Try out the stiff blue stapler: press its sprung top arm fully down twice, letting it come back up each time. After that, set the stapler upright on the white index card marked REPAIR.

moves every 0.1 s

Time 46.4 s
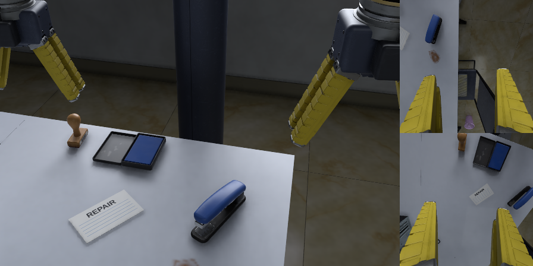C537 R429593399500600500600500492110e358547446 L546579349500600500600500492110e604536410

R500500500500500500460
R507502498500502500460
R518506495500504500460
R533512492500507500500
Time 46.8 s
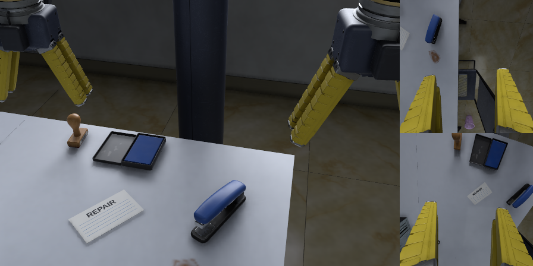C537 R434595398500600500599500488104e360547444 L546579349500600500600500492110e604536410

R546517489500509500460e534511471
R553519486500510500460e541514468
R555518485500511500460e545512469
R554519484499511500460e546512471
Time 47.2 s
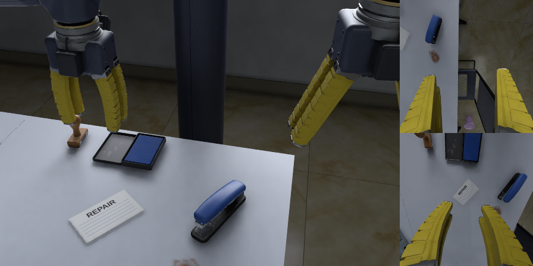C537 R457603392499600501596501472053e377552431 L546579349500600500600500492110e604536410

R553521484499511500460e546514476
R550524483499511499460e546517480
R549527483499510499468e546519484
R549529484499510499500e547521487
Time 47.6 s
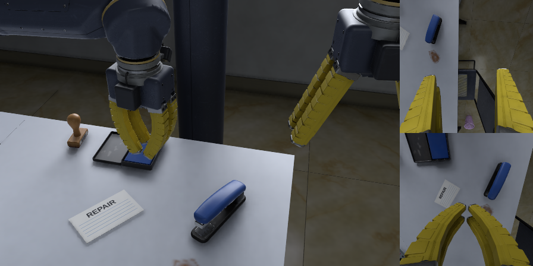C537 R476612386499600501591501459005e398558421 L546579349500600500600500492110e604536410

R550530486499511499500e549522490
R546531486499511500500e547522493
R542533486499511500500
R531528489499509499500
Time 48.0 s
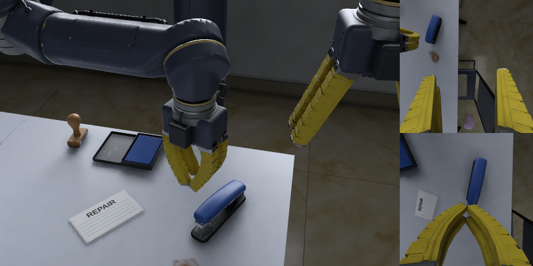C537 R498627380499600502583502444000e420567418 L546579349500600500600500492110e604536410

R518519495499506499500
R508510498498504499500
R503506499
R501503500499501500500
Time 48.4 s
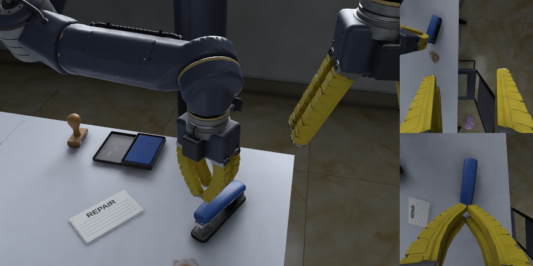C537 R501631379500600500580500439000e425570419 L546579349500600500600500492110e604536410

hold
R500500500500500500500
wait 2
R500506499
R499516498
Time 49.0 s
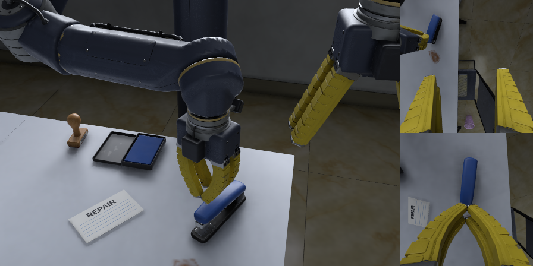C537 R501632379499600500579500439000e425571419 L546579349500600500600500492110e604536410

R498523498
R497524499
R498521500
R500520500
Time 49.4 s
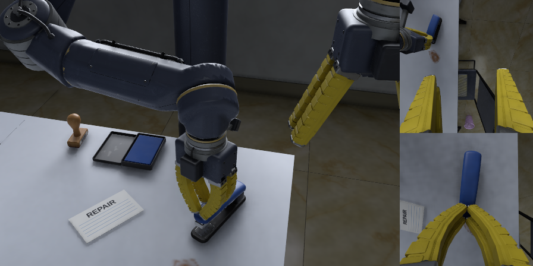C537 R501642378499600500579501439000e426576421 L546579349500600500600500492110e604536410

R500516500
R501513501
R501509502
R501507502
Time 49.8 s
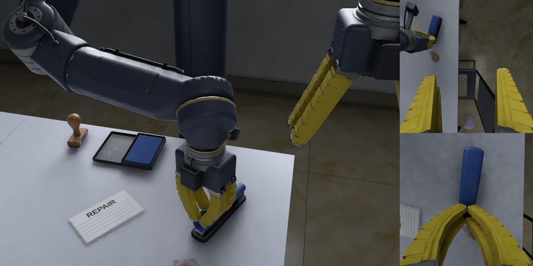C537 R500646378500600500579500439000e427579422 L546579349500600500600500492110e604536410

hold
hold
R501499502
R501492502
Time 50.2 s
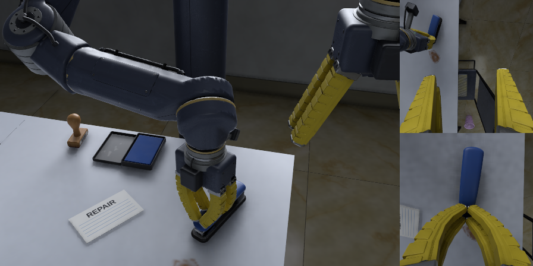C537 R501646378500600500579500439000e427578422 L546579349500600500600500492110e604536410

R501487501
R500486500
R499489499500501500500
R499495499
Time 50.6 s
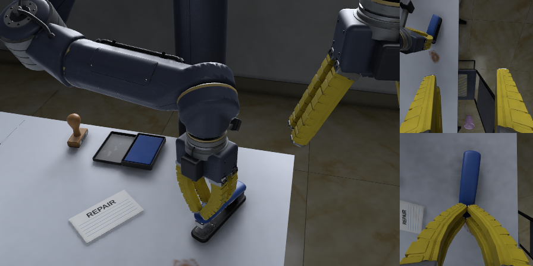C537 R501640378500600500579500439000e426575421 L546579349500600500600500492110e604536410

R500507500e503507503
R501516500
R501518501
R500514501
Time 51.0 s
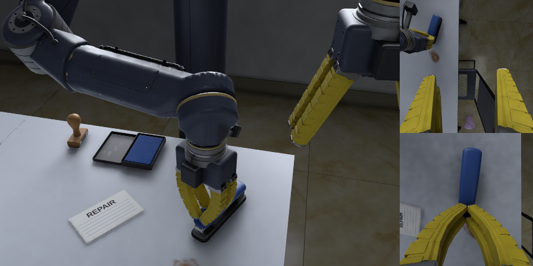C537 R501645377500600500579500439000e427578422 L546579349500600500600500492110e604536410

R501510502
R501505502
R501499502
R501492502500500500540
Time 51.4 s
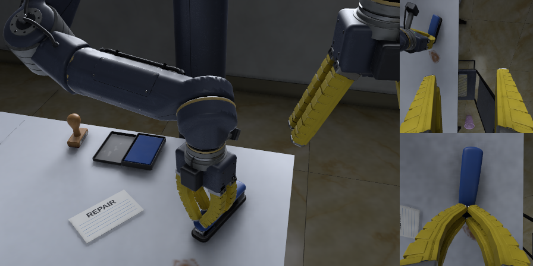C537 R501646378500600500579500439000e427579423 L546579349500600500600500492110e604536410

R500486502500500500540
R501483503500500500540
R506486508500500501540
R513491514500500500540
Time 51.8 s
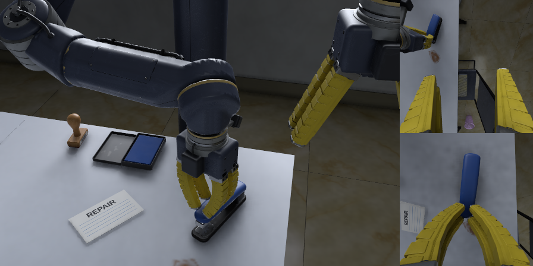C537 R502639380500600500579500439014e426575421 L546579349500600500600500492110e604536410

R515497516500500500540
R512501514500500500538
R508501510
R504500506
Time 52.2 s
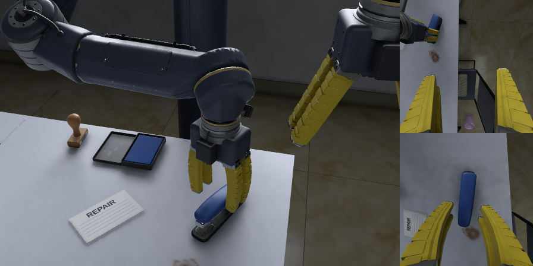C537 R507639385500600500579500439057e428576421 L546579349500600500600500492110e604536410

hold
R501500501
hold
hold
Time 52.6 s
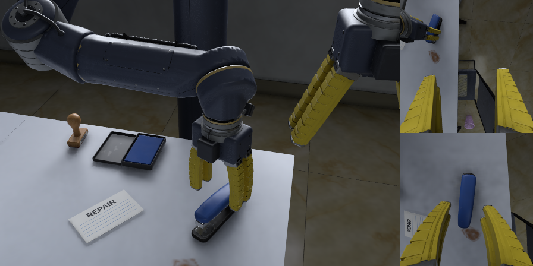C537 R507639386500600500579500439066e428576421 L546579349500600500600500492110e604536410

R501508502
R503516505
R503518505
R502514502500500500486
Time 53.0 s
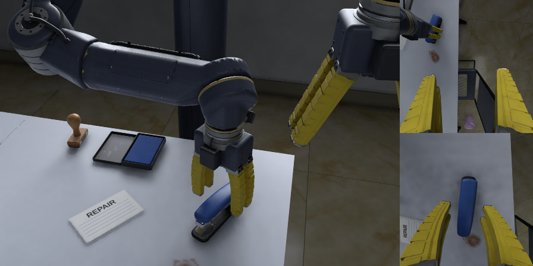C537 R508645388500600500579500439066e429579422 L546579349500600500600500492110e604536410

R500511501
R500506500
hold
hold
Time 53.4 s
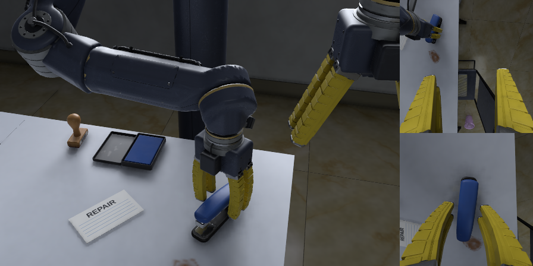C537 R508647388500600500579500439054e430580423 L546579349500600500600500492110e604536410

R500500500500500500460
R500500500500500500460
R500500500500500500460
R500500500500500500465
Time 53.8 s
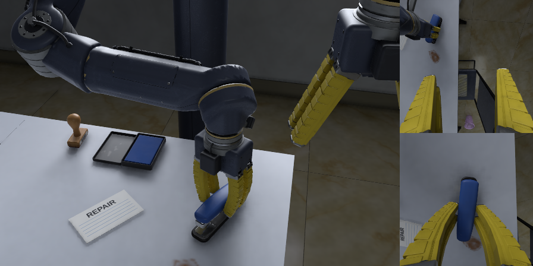C537 R508647388500600500579500439034e430580423 L546579349500600500600500492110e604536410

hold
hold
R500500500
R500495500e499500500
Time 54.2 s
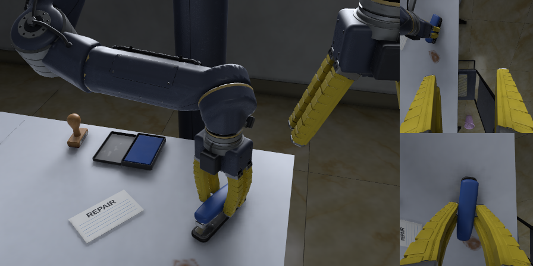C537 R508647388500600500579500439033e430580423 L546579349500600500600500492110e604536410

R498488500e497496498
R494480501
R491476501
R493483500
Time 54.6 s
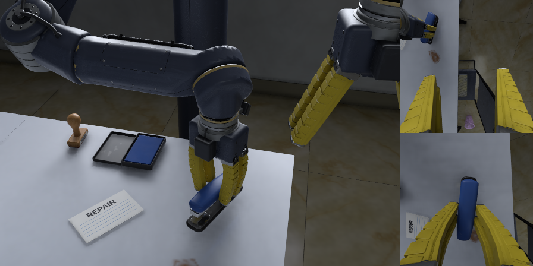C537 R506638388500600500579500439033e426577422 L546579349500600500600500492110e604536410

hold
R500499500
hold
R498499500
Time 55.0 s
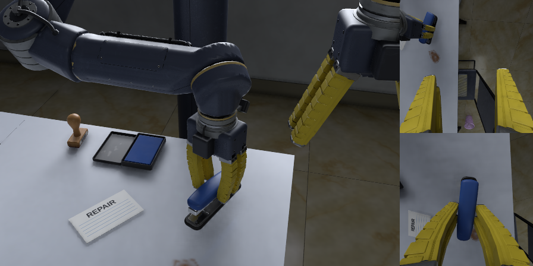C537 R505638388500600500579501439033e426576421 L546579349500600500600500492110e604536410

R487498500500502500500
R472497500500504500500
R452496500500505499500
R437496500501506499500e444498515
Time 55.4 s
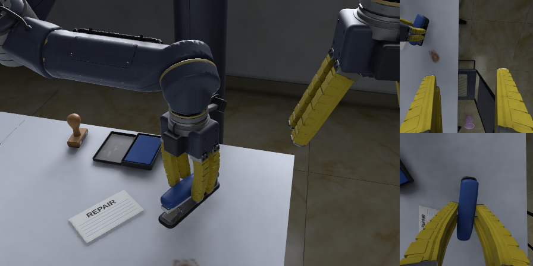C537 R494637388500600500576500435033e415574423 L546579349500600500600500492110e604536410

R431498501501507500500e441499520
R434501503501508500500e446498522
R437502503501508500500e450496523
R441502502501507500500e456496523
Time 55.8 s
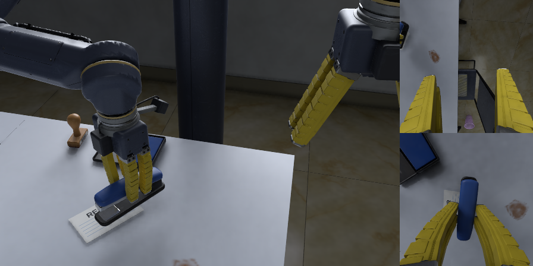C537 R465637388501600501569500427033e390574432 L546579349500600500600500492110e605536410

R458502501501505500500
R476502501500503500500
R489502500500502501500
R494501500
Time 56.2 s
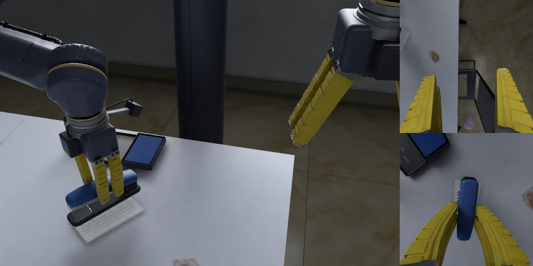C537 R453638389501600501564500423033e381573437 L546579349500600500600500492110e604536410

hold
hold
hold
R499506500
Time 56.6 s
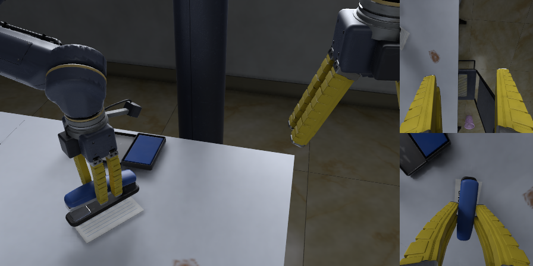C537 R452638389501600501564501423033e381573437 L546579349500600500600500492110e604536410

R498513499
R499515500
R500513501
R500510500
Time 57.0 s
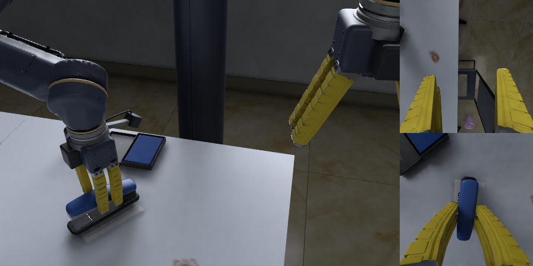C537 R451644389501600501564501423033e382576439 L546579349500600500600500492110e604536410

R500506499
hold
hold
R501501501500500500531
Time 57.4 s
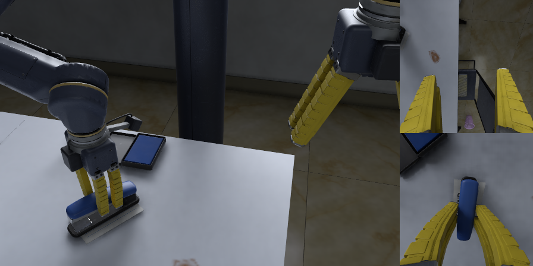C537 R451646388500600501564500423033e382577439 L546579349500600500600500492110e604536410

hold
hold
R500500500
hold
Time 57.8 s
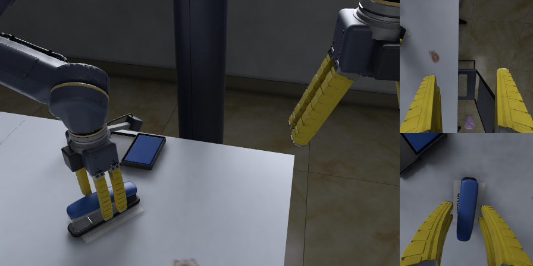C537 R452646389500600501564500423061e382578439 L546579349500600500600500492110e604536410

hold
R500498500500500500514
R500490501
R500480501500500500540
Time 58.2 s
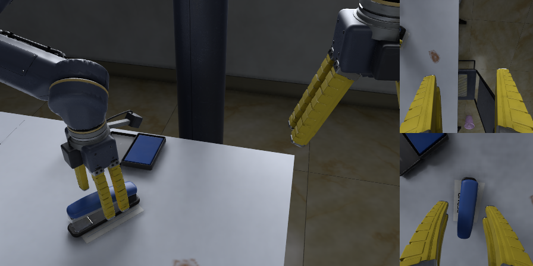C537 R452644389500600501564500423075e382577439 L546579349500600500600500492110e604536410

R499468500
R499459499
R498457499e493474492
R498462501
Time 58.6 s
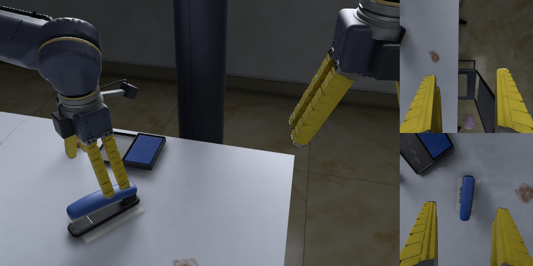C537 R451626389501600500564500423110e379567436 L546579349500600500600500492110e604536410

R499472501
R500483500
R500493500
hold
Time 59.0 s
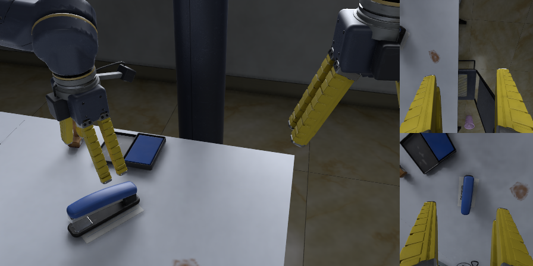C537 R451620389500600501564500423110e377561434 L546579349500600500600500492110e604536410

hold
hold
hold
hold
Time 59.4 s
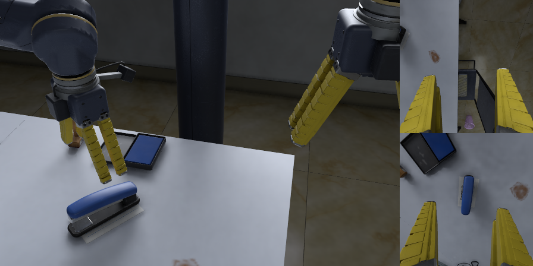C537 R451620389500600501564500423110e377561434 L546579349500600500600500492110e604536410

hold
hold
hold
hold
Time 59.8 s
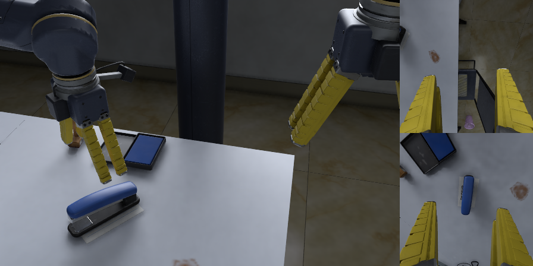C537 R451620389500600501564500423110e377561434 L546579349500600500600500492110e604536410

done
